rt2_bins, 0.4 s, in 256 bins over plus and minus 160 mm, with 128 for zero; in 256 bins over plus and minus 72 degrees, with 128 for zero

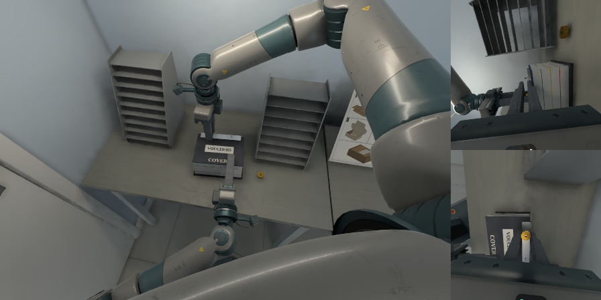R 590 -120 120, 0 0 -100, 85 -53 0, 25. L 464 -157 110, 92 -40 1, 1 -1 -100, 10. Base. Camera 121 -23 712, 53 -18 -83, -31 -95 0

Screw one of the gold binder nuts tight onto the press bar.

0 127 128 127 128 128 108 218 128 128 128 128 128 128 233 128 128 128
